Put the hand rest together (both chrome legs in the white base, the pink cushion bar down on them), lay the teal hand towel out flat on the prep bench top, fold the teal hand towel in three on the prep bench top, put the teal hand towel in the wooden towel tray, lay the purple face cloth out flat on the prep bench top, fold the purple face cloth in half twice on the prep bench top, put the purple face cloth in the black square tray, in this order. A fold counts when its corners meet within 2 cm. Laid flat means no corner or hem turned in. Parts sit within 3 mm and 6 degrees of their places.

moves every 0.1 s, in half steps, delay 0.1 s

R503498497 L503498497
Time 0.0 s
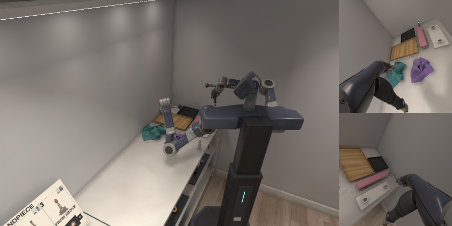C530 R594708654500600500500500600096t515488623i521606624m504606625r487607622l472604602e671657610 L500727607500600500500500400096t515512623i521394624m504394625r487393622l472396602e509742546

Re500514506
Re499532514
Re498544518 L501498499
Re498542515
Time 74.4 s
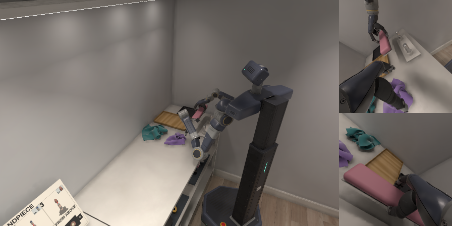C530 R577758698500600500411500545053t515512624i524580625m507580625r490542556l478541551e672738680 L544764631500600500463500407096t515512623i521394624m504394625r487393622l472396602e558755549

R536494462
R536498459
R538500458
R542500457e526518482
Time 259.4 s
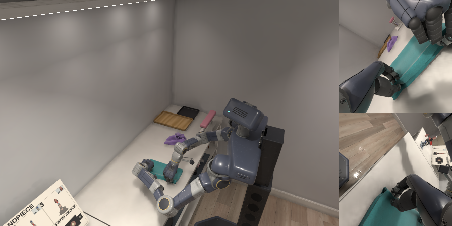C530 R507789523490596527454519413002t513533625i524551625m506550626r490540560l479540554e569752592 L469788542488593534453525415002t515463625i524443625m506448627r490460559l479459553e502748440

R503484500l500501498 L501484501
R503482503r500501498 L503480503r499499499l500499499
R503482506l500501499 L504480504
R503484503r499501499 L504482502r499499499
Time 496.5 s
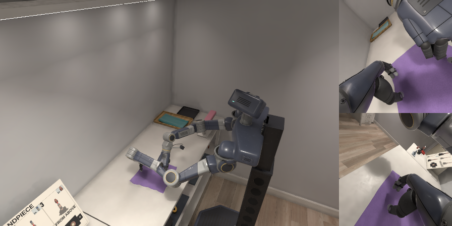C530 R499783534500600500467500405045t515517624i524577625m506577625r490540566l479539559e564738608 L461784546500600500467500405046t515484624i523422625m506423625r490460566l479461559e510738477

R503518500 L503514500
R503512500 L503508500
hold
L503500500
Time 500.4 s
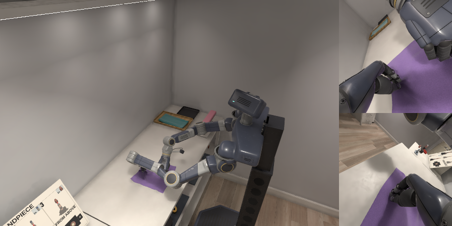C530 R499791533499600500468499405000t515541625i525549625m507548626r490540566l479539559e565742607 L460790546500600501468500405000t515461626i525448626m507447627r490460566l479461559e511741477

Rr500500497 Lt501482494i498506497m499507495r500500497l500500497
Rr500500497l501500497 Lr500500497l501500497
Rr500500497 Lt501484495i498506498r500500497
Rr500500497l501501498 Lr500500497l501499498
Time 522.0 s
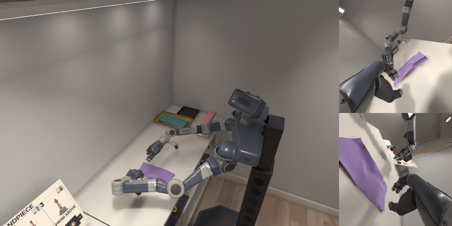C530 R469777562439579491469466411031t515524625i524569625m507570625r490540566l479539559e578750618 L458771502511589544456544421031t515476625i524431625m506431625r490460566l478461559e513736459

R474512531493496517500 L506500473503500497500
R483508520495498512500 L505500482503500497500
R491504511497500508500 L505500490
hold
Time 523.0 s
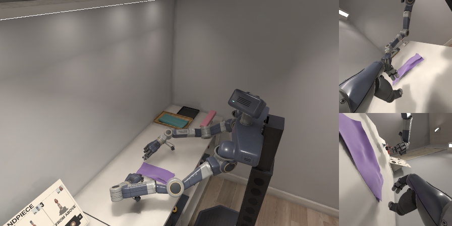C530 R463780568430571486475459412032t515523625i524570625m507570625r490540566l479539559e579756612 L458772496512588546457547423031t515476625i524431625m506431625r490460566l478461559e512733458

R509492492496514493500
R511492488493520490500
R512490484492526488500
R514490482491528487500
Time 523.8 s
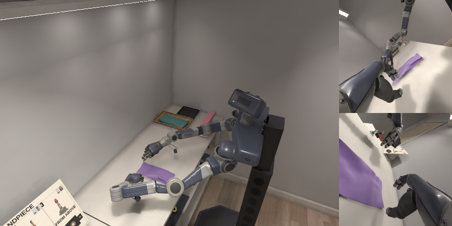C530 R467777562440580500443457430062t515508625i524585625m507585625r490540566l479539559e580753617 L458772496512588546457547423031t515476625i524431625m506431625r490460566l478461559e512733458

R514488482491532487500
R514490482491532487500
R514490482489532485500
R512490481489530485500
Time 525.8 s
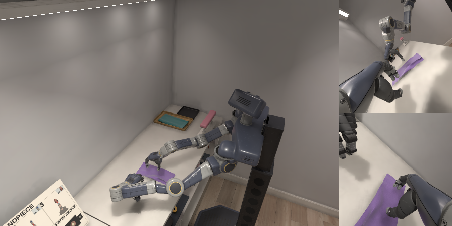C530 R479778539499600501409499541062t515508625i524585625m507585625r490540566l479539559e562749577 L458772496512588546457547423031t515476625i524431625m506431625r490460566l478461559e512733459

R505526493
R503518497
R501508499
hold
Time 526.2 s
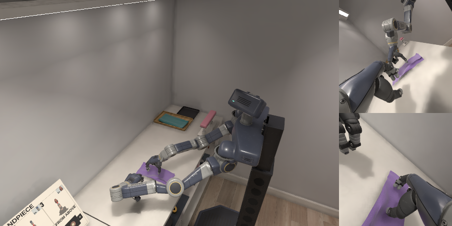C530 R479784537500600500409500543062t515508625i524585625m507585625r490540566l479539559e563751575 L458772496512588546457547423031t515476625i524431625m506431625r490460566l478461559e512733459

hold
hold
R503506503
R503512503
R503514503
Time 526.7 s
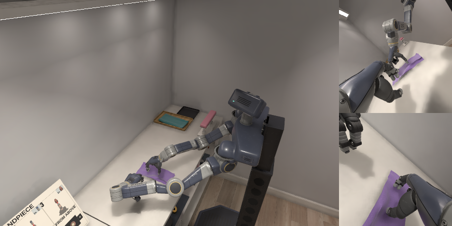C530 R479785537500600500409500542062t515508625i524585625m507585625r490540566l479539559e563751575 L458772496512588546457547423031t515476625i524431625m506431625r490460566l478461559e512733459

R503514500
R503514500
R503512500
R503510500
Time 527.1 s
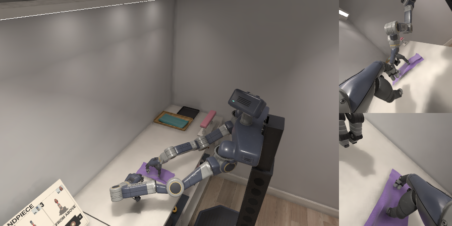C530 R479788537500600500409500542062t515508625i524585625m507585625r490540566l479539559e564752575 L458772496512588546457547423031t515476625i524431625m506431625r490460566l478461559e512733459

R503506500
R503502500
hold
hold
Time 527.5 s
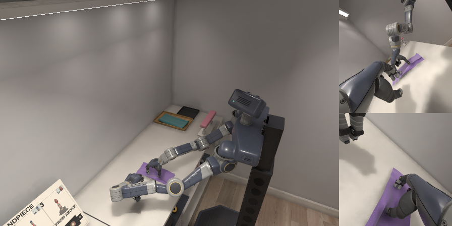C530 R479790537500600500409500542062t515508625i524585625m507585625r490540566l479539559e565753575 L458772496512588546457547423031t515476625i524431625m506431625r490460566l478461559e512733459

Rt500504500i500496500m500496500
Rt500505500i500495500m500495500
Ri500495500m500495500
Rt500504500i500495500m500495500
Rt500504500i500495500m500495500
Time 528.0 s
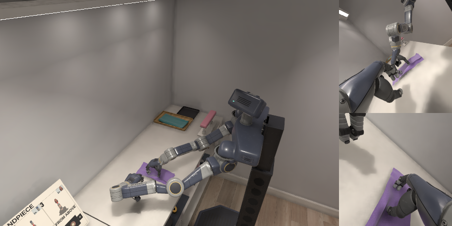C530 R479790537500600500409500542053t515512625i524581625m507581625r490540566l479539559e565753575 L458772496512588546457547423031t515476625i524431625m506431625r490460566l478461559e512733459

Rt500504500i500495500m500495500
Rt500504500i500495500m500495500
Rt500504500i500495500m500495500
Rt500504500i500495500m500495500
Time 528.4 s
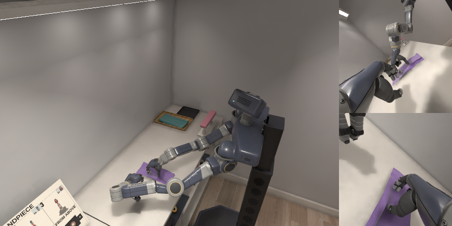C530 R479790537500600500409500542043t515517625i524575625m506575625r490540566l479539559e565753575 L458772496512588546457547423031t515476625i524431625m506431625r490460566l478461559e512733459

Rt500505500i500495500m500495500
Rt500505500i500495500m500495500
Rt500505500i500495500m500495500
Rt500505500i500494500m500495500
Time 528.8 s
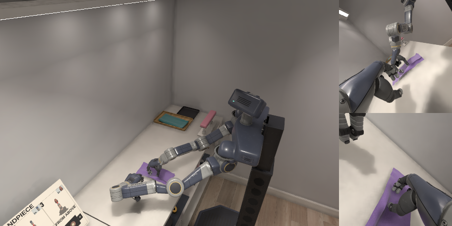C530 R479790537500600500409500542031t515522625i524568626m506568625r490540566l479539559e565753575 L458772496512588546457547423031t515476625i524431625m506431625r490460566l478461559e512733459

Rt500506500i500494500m500495500
Rt500506500i500494500m500495500
Rt499506500i500494500m500495500
Rt499506500i500494500m500495500
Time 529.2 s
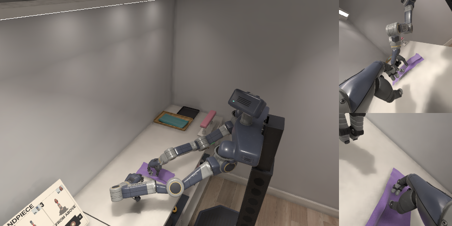C530 R479790537500600500409500542018t516529625i524561626m506562625r490540566l479539559e565753575 L458772496512588546457547423031t515476625i524431625m506431625r490460566l478461559e512733459

Rt500506500i500494500m500495500
Rt500506500i500494500m500495500
Rt500506500i500494500m500495500
Rt500506500i500493499m500495500
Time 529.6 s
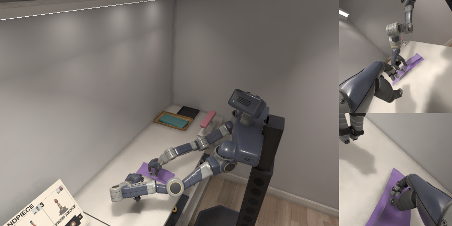C530 R479790537500600500409500542004t515536625i524554626m506556625r490540566l479539559e565753575 L458772496512588546457547423031t515476625i524431625m506431625r490460566l478461559e512733459

Rt500506500m500495500
Rt500507500m500494500
Rt500507499i499498499
Rt501506498i499497499m500497499
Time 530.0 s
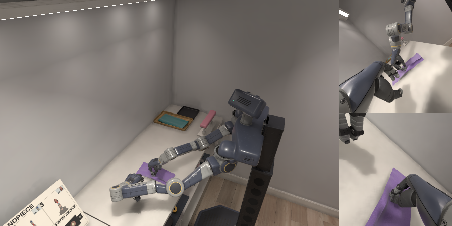C530 R479790537500600500409500542000t515540626i524548625m507550626r490540566l479539559e565753575 L458772496512588546457547423031t515476625i524431625m506431625r490460566l478461559e512733459

Rt501513496i498495498m499494497r500500498l500500499
Rt502517495i498494498m499492496r500500497l500500497
Rl501500497
Rr500500497
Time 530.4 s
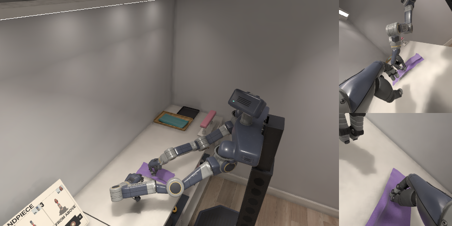C530 R479790537500600500409500542000t515542626i524548625m507549626r490540564l479539558e565753575 L458772496512588546457547423031t515476625i524431625m506431625r490460566l478461559e512733459

Rr500500497l501501498
Rl500500498
Rr500500497l500500498
Rl500500498
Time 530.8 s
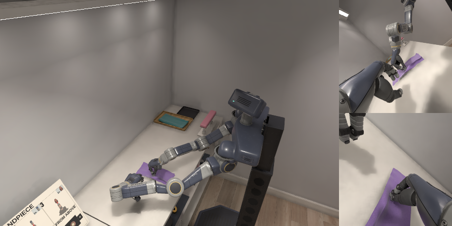C530 R479790537500600500409500542000t515542626i524547625m507549626r490540560l479539555e565753575 L458772496512588546457547423031t515476625i524431625m506431625r490460566l478461559e512733459

Rr500501497l500501498
Rl500501498
Rr500501498
Rl500501499
Rr499501499l500501499
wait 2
Rt501511496i499498499m499496497
R504496502t500494500i502511502m500511500r500500503l500500502
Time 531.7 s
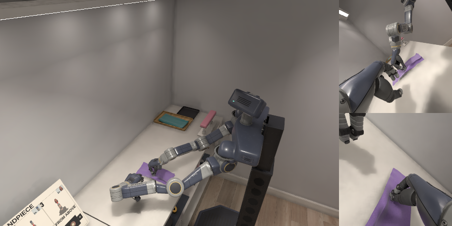C530 R479790537500600500409500542000t515542626i524547625m507549626r490542557l478541551e565753575 L458772496512588546457547423031t515476625i524431625m506431625r490460566l478461559e512733459

R504494502t501480500i502531503m501529501r500499504l501498507
R503496500t500468499i502537501m500529500r500498508l500499505
Ri499524499m499524499r500499506l500499503
Ri497512497r500500504l500500502
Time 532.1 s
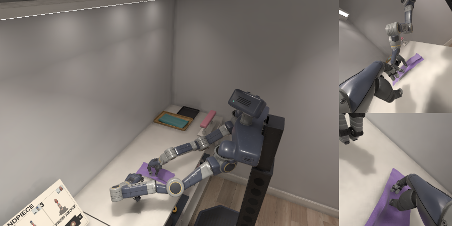C530 R479790537500600500409500542032t516525626i526572628m508573627r490541561l479540556e565753575 L458772496512588546457547423031t515476625i524431625m506431625r490460566l478461559e512733459

Rr500500502
hold
R504500502l500500501
R504502502
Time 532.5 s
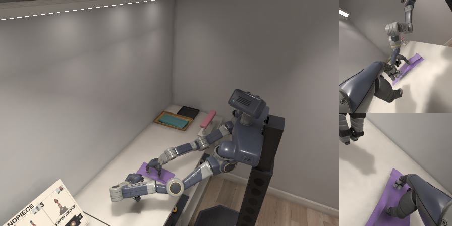C530 R479790537500600500409500542059t515510625i523584625m507584626r490540566l478540558e565753575 L458772496512588546457547423031t515476625i524431625m506431625r490460566l478461559e512733459

R503506500
R503508500l501499501
R504506502
hold
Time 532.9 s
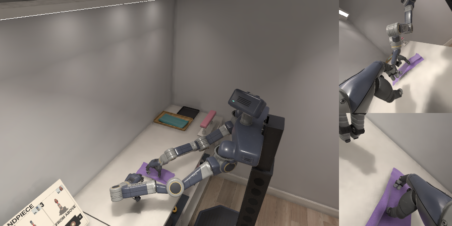C530 R479791537499600500409500542060t515509625i523584625m507584625r490540566l478540559e565753575 L458772496512588546457547423031t515476625i524431625m506431625r490460566l478461559e512733459

R503504503
Rm499500500
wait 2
Rt500504500i500495500m500495500
hold
Ri500495500m500495500
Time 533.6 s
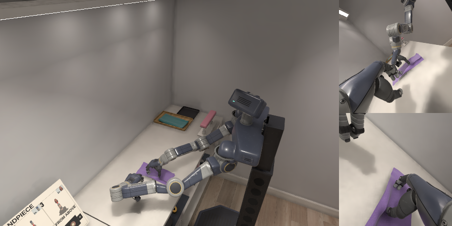C530 R479791537499600500409499542057t515510625i523582625m506582625r490540566l479539560e565753575 L458772496512588546457547423031t515476625i524431625m506431625r490460566l478461559e512733459

Rt500505500i500495500m500495500
Ri500495500m500495500
Ri500495500m500495500
Rt500505500i500495500m500495500
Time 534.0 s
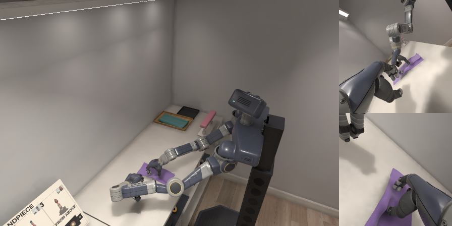C530 R479791537499600500409500542048t515512625i523576625m506576625r490540566l479539560e565753575 L458772496512588546457547423031t515476625i524431625m506431625r490460566l478461559e512733459

Ri500495500m500495500
Rt500505500i500495500m500495500
Rt500505500i500495500m500495500
Rt500506500i500495500m500495500
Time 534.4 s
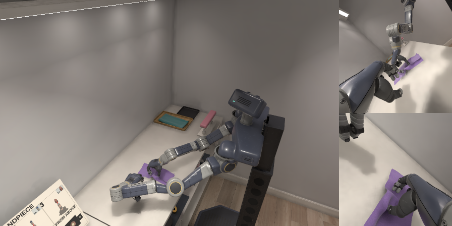C530 R479791537500600500409500542040t515515625i523570625m506571625r490540566l479539560e565753575 L458772496512588546457547423031t515476625i524431625m506431625r490460566l478461559e512733459

Rt500506500i500495500m500495500
Rt500506500i500495500m500495500
Rt500507500i500495500m500495500
Rt500507500i500495500m500495500
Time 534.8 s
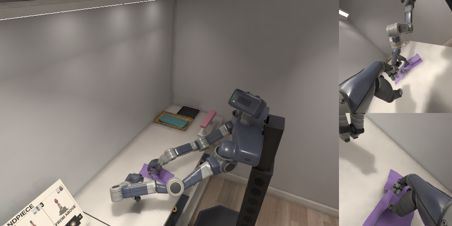C530 R479791537500600500409500542030t515519625i523563625m506565625r490540566l479539560e565753575 L458772496512588546457547423031t515476625i524431625m506431625r490460566l478461559e512733459

Rt500508499i500495500m500495500
Rt501508499i500495500m500495500
Rt501507500i500495500m500495500
Rt500506500i500494500m500495500
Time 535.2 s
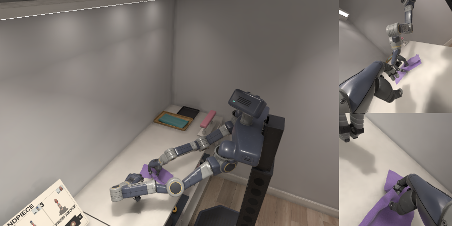C530 R479791537499600500409500542016t515527624i523558626m506559625r490540566l479539560e565753575 L458772496512588546457547423031t515476625i524431625m506431625r490460566l478461559e512733459

Rt500505500i500494500m500495500
Rt500507500i500494500m500495500
Rt500507500i500493499m500495500
Rt500507500m500494500
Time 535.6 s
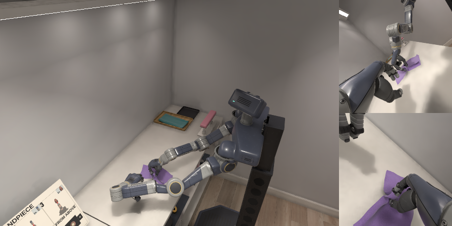C530 R479791537499600500409500542006t515531625i524551626m506553626r490540566l479539560e565753575 L458771496512588546457547423031t515476625i524431625m506431625r490460566l478461559e512733459

Rt500509499m500494499
Rt501508498i499498499m500498499
Rt501513496i499496498m499496497r500501498l500500498
Rt502517495i498494498m499494497r500500497l500500497
Rl501500497
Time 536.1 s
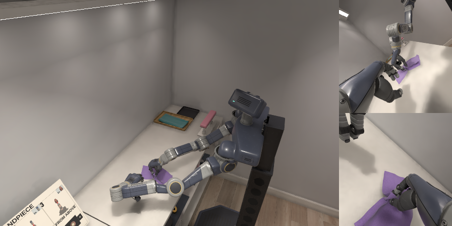C530 R479791537499600500409500542000t514533625i524547624m506549625r490540565l479539559e565753575 L458772496512588546457547423031t515476625i524431625m506431625r490460566l478461559e512733459

Rr500500497l501501497
Rr500500497
R504504502l500500498
R503500503r500500497l500500498
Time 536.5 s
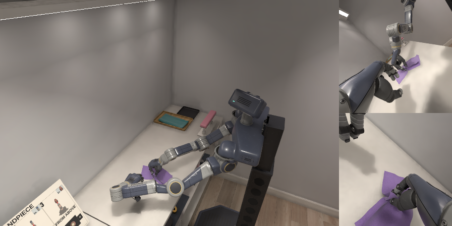C530 R479791537499600500409500542000t515534625i524548625m506549626r490540561l479540555e565753575 L458771496512588546457547423031t515476625i524431625m506431625r490460566l478461559e512733459

R503496503l500500498
R503484503r500501497l500501498
R503474503l500501498
R501466501r500501498
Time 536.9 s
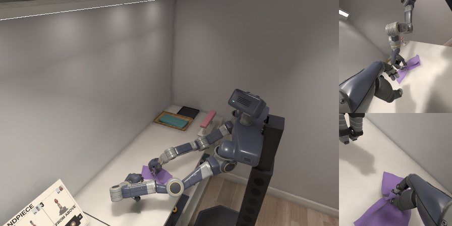C530 R479789537500600500409500542000t515535625i524548625m506549626r490540558l479540553e565753575 L458772496512588546457547423031t515476625i524431625m506431625r490460566l478461559e512733459

R499462501r500501498l500501499
R500460503l500501499
R503462503r500501499
R501462504r500502499
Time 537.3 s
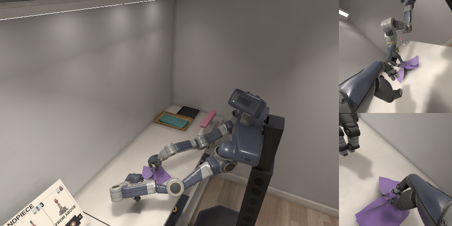C530 R479781537500600500409500542000t515535625i524548625m506549626r490541556l478541551e563751575 L458772496512588546457547423031t515476625i524431625m506431625r490460566l478461559e512733459

R501464504
R498464507
R497464508e486478505
R498466510501500499500
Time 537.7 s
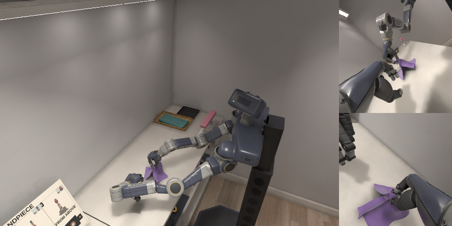C530 R478773538499600500409500542000t515535625i524548625m506549626r490543556l478542551e561748575 L458772496512588546457547423031t515476625i524431625m506431625r490460566l478461559e512733459

R495466512
R491468514
R488470514
R486472515
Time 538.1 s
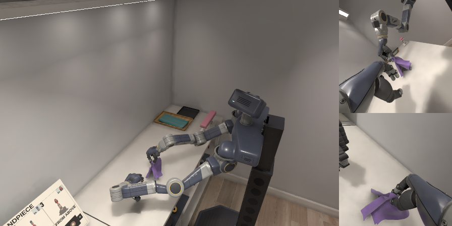C530 R476766541500600500409500542000t515535625i524548625m506549626r490543556l478542551e558743576 L458772496512588546457547423031t515476625i524431625m506431625r490460566l478461559e512733458

R486472518
R488472519
R488474519
R483478520
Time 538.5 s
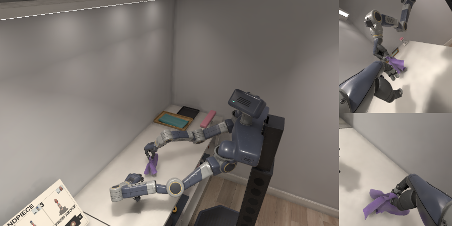C530 R473760545500600500409500542000t515535625i524548625m506549626r490543556l478542551e556739576 L458772496512588546457547423031t515476625i524431625m506431625r490460566l478461559e512733458

R480482523
R479486524
R479488524
R482490522
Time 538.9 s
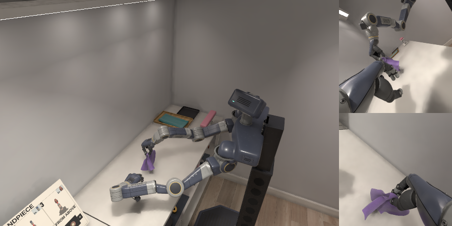C530 R468757549500600501409500542000t515535625i524548625m506549626r490543556l478542551e555735577 L458772496512588546457547423031t515476625i524431625m506431625r490460566l478461559e512733458

R485494519
R491496514
R495496507
hold
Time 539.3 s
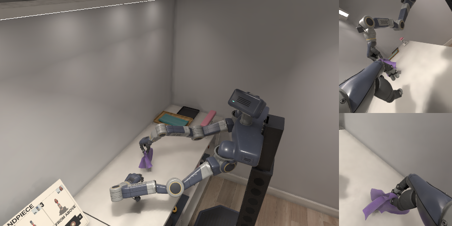C530 R464756553500600500409500542000t515535625i524548625m506549626r490543556l478542551e554732577 L458772496512588546457547423031t515476625i524431625m506431625r490460566l478461559e512733458

hold
hold
hold
hold
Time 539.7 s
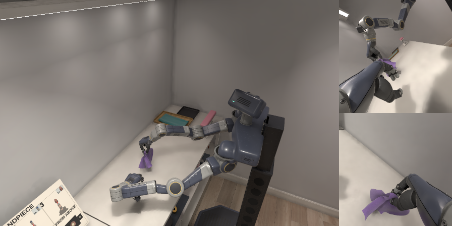C530 R464756553500600501409500542000t515535625i524548625m506549626r490543556l478542551e554731577 L458772496512588546457547423031t515476625i524431625m506431625r490460566l478461559e512733458

hold
hold
hold
hold
R508500503
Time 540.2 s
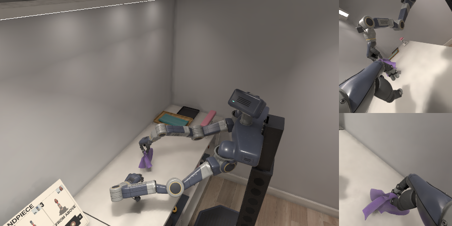C530 R464756553500600501409500542000t515535625i524548625m506549626r490543556l478542551e554731577 L458772496512588546457547423031t515476625i524431625m506431625r490460566l478461559e512733458

R515500505
R527500506
R538498509
R545498514
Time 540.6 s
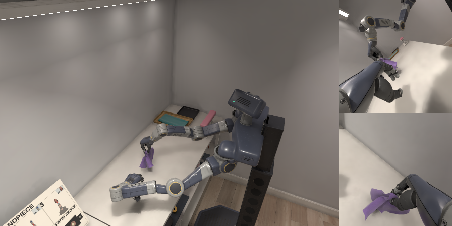C530 R467756554500600500409500542000t515535625i524548625m506549626r490543556l478542551e555734579 L458772496512588546457547423031t515476625i524431625m506431625r490460566l478461559e512733458

R547496514
R552496513
R555496513e517528528
R554498516
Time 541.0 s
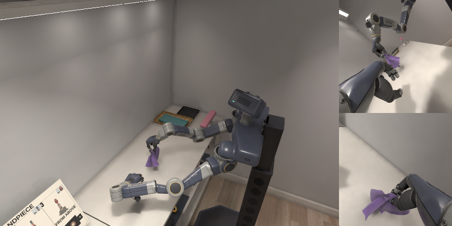C530 R477756556500600500409499542000t515535625i524548625m506549626r490543556l478542551e558742584 L458772496512588546457547423031t515476625i524431625m506431625r490460566l478461559e512733458

R554498518
R553500517
R552500515
R552500513
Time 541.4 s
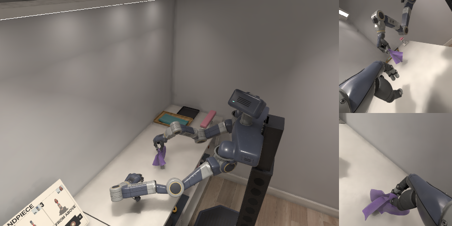C530 R488756560499600500409499542000t515535625i524548625m506549626r490543556l478542551e563748590 L458772496512588546457547423031t515476625i524431625m506431625r490460566l478461559e512734458

R550500511
R550502511
R550502511
R552502513
